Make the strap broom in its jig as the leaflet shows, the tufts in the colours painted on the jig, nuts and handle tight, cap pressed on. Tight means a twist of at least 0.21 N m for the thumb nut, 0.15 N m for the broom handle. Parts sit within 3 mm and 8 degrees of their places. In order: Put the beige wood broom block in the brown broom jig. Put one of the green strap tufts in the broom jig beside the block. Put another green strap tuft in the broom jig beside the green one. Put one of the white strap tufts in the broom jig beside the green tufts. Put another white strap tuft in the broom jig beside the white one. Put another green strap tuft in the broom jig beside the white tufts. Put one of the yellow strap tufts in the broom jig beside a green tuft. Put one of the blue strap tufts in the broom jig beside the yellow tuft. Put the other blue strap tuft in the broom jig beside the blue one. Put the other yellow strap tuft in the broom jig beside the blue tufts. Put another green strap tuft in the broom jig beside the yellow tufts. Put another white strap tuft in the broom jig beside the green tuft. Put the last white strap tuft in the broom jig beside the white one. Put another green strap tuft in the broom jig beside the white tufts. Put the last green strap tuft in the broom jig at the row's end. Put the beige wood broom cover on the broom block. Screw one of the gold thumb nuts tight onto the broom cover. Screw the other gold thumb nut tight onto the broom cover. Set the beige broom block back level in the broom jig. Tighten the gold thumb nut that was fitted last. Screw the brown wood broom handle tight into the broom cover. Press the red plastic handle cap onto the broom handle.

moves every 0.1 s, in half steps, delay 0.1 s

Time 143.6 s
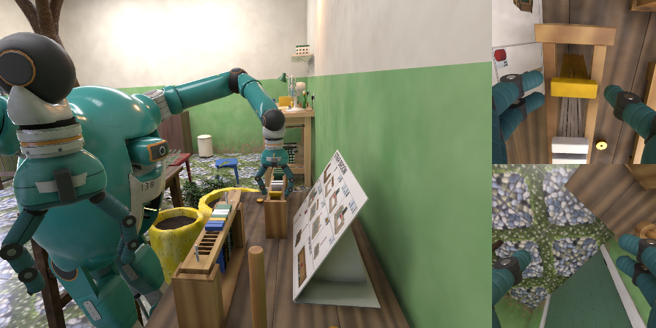C516 R444553330500600500581500558083t500449645i512550647m488550647e370488327 L519589475500600499401500516058t500538646i512463647m488463647e491499538

hold
hold
L501500498
L501498496
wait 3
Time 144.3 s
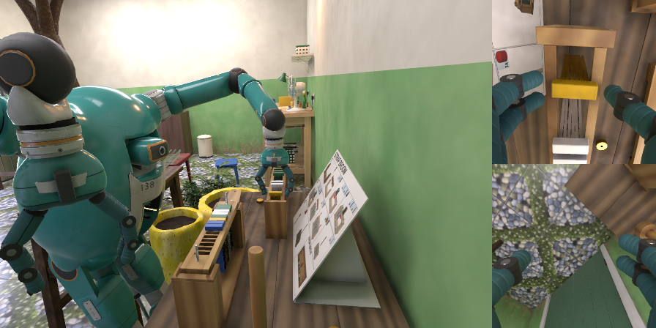C516 R444553330500600500581500558083t500449645i512550647m488550647e370488327 L519589474500600499401500516058t500538646i512463647m488463647e492499537

Lt500495500i500505500m500505500
hold
Lt500495500i500505500m500505500
Lt500495500i500506500m500506500
Lt500495500i500506500m500506500
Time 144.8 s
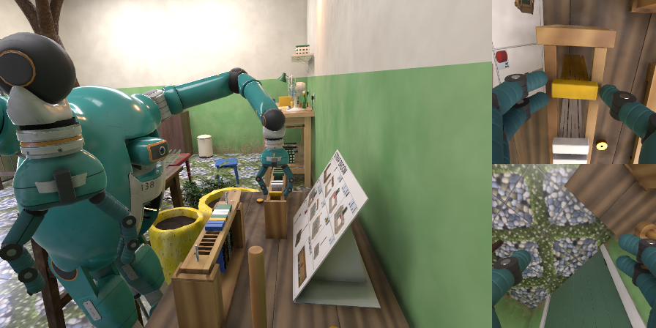C516 R444553330500600500581500558083t500449645i512550647m488550647e370488327 L519589474500600499401500516049t500533646i512467647m488468647e492499537

Lt500495500i500506500m500506500
Lt500494500i500506500m500501500
Lt500499499i500502499m500502499
Lt500496499i500505499m500505499
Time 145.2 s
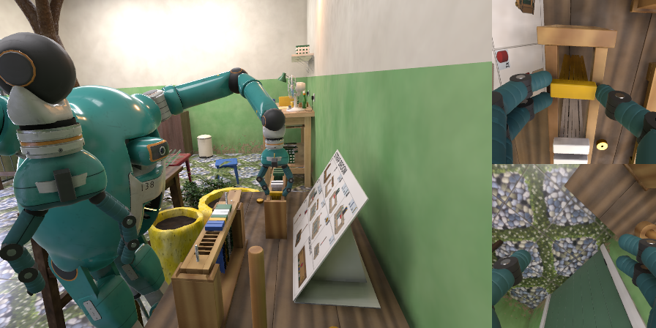C516 R444553330500600500581500558083t500449645i512550647m488550647e370488327 L519589474500600499401500516041t500529646i512471648m488471647e492499537

Lt500492498i500509498m500509498
Lt500489497i500511497m500511497
hold
Li500511497m500511497
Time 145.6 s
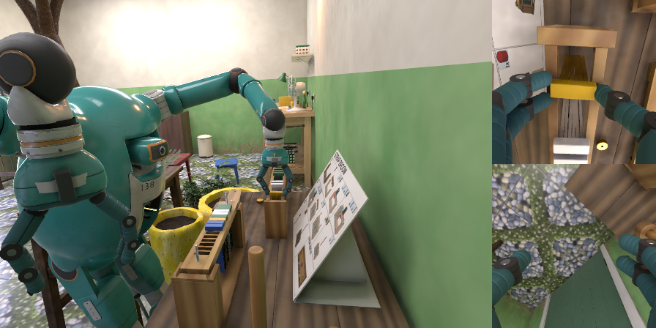C516 R444553330500600500581500558083t500449645i512550647m488550647e370488327 L519589474500600499401500516039t500527645i512471647m488471647e492499537

Li500512497
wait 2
L497492500
L497484500
L500472500
L500466500
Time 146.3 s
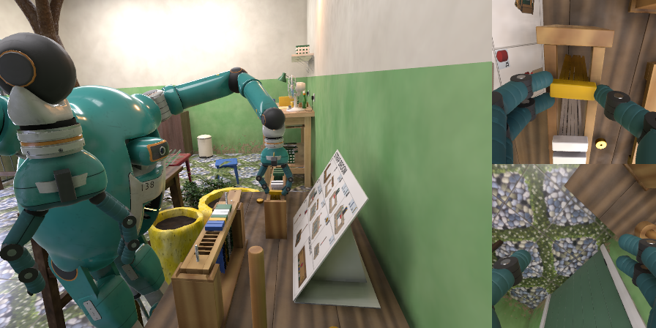C516 R444553330500600500581500558083t500449645i512550647m488550647e370488327 L519588474500600499401500516037t500527645i512472647m488474646e491499538

L498452499t500489498m500507499
L497438500
L500424500
L500416500502500501500e485458503
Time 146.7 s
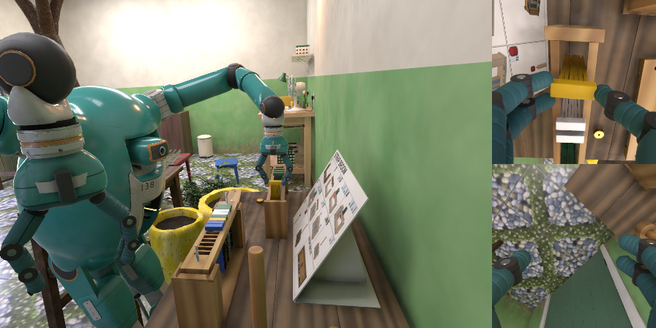C516 R444553330500600500581500558083t500449645i512550647m488550647e370488327 L518575474500600499401500516037t500527646i512472647m488474646e489493540

L500410500
L498410499
L497408495
L490416484
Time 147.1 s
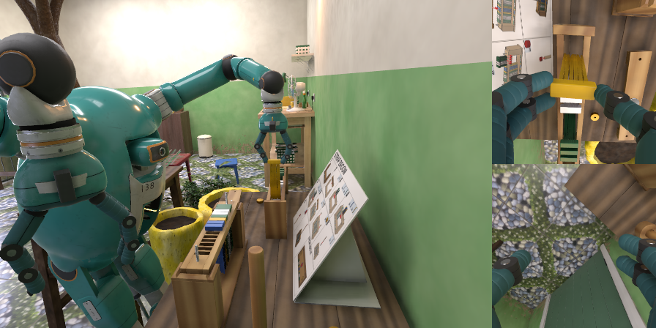C516 R444553330500600500581500558083t500449645i512550647m488550647e370489327 L518559474500600500401500516037t500527646i512472647m488474646e486486541

L474434459e493464471
L456458434
L447480419501500498500
L442496412
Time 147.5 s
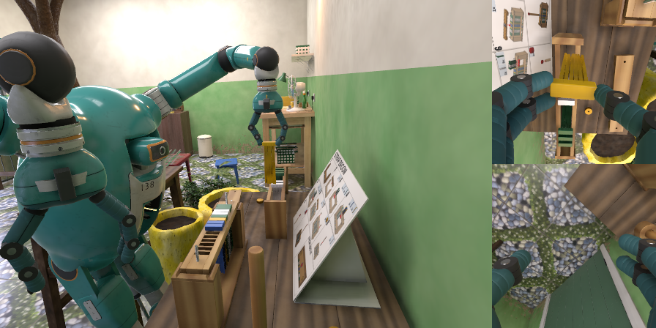C516 R444553330500600500581500558083t500449645i512550647m488550647e370488327 L511544464500600500401500516037t500527646i512472647m488474646e485478532

L441496411e504482431
L441496414
L442494412498500499500
L441502414
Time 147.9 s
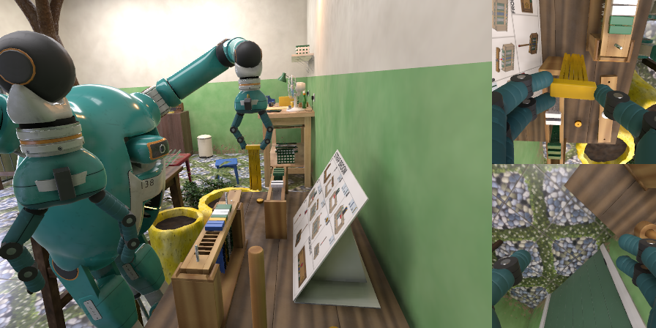C516 R444553330500600500581500558083t500449645i512550647m488550647e370488326 L498543445501600500401501516037t500527646i512472647m488474646e485475516

L442494412e490484420
L441496411498500499500
L439498413
L438496414
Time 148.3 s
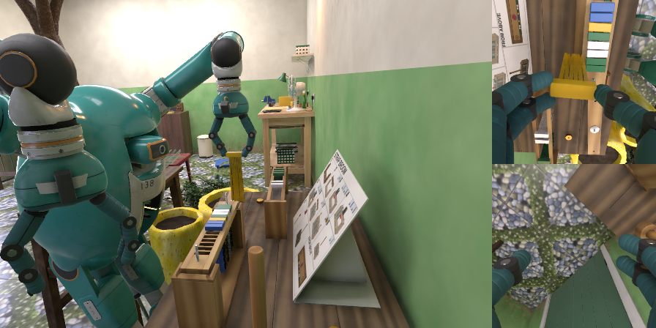C516 R444553330499600500581500558083t500449645i512550647m488550647e370488327 L485542427502600500401501516037t500527646i512472647m488475646e482473498

L444500419
L452504426498500499500e472498426
L467520448
L483534473
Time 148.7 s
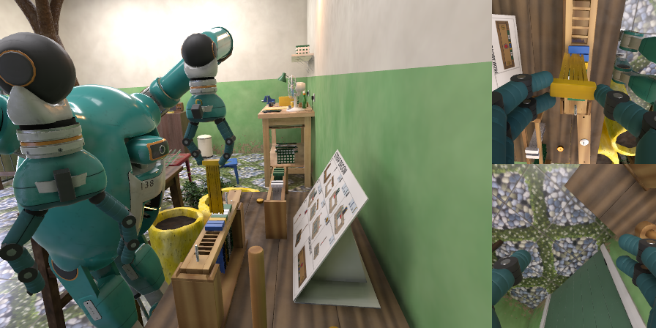C516 R444553330500600500581500558083t500449645i512550647m488550647e370488327 L474543410502600500401502516037t500527646i512472647m488475646e477473483

L496538489500500500500
L501530496
L501520498
L502512501
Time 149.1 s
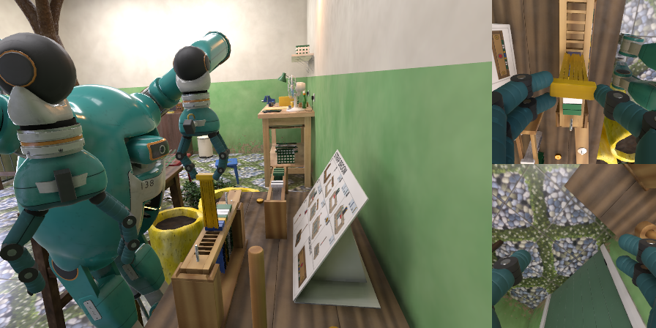C516 R444553330499600500581500558083t500449645i512550647m488550647e370488327 L473550408502600500401502516037t500527646i512472647m488475646e478476480

L502506501
hold
L500500500
hold
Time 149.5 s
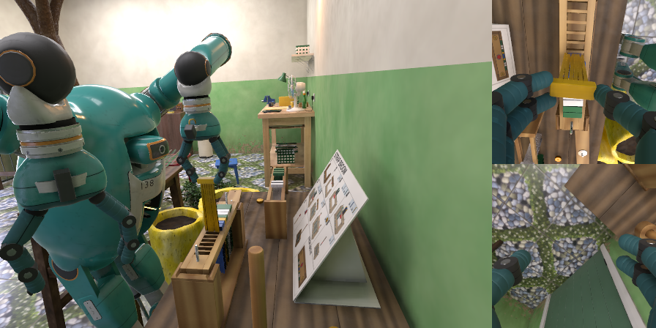C516 R444553330500600500581500558083t500449645i512550647m488550647e370488327 L473551408502600500401502516037t500527646i512472647m488475646e478477480

Lt500489496m500505499
L500500500500498500500
L500502500500496500500
L500502500500496500500
L500502500502496501500
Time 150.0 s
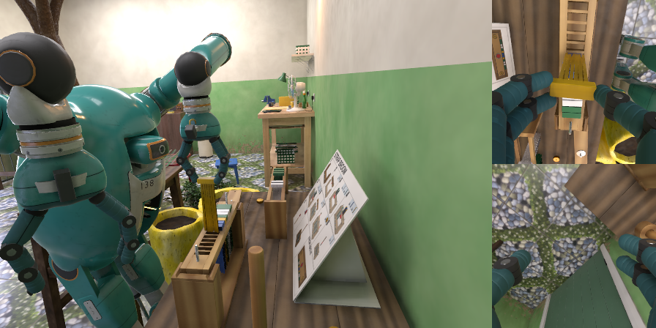C516 R444553330500600500581500558083t500449645i512550647m488550647e370488327 L473552408502600500401502514036t500527645i512472647m488475646e478477480

L500502500502496501500
L500504500
L500506500500498500500
L500508500
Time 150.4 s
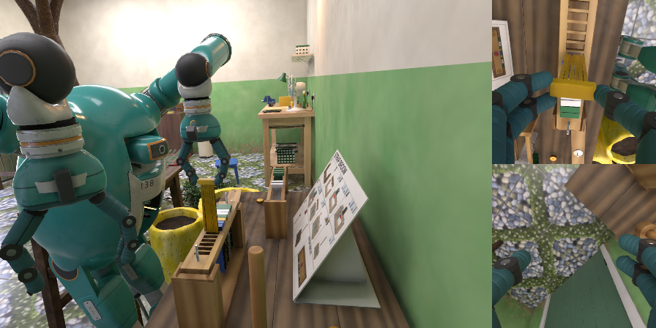C516 R444553330500600500581500558083t500449645i512550647m488550647e370488327 L473552408502600501401502512036t500527645i512472647m488475646e478477480

hold
hold
hold
L500502500
L500506500
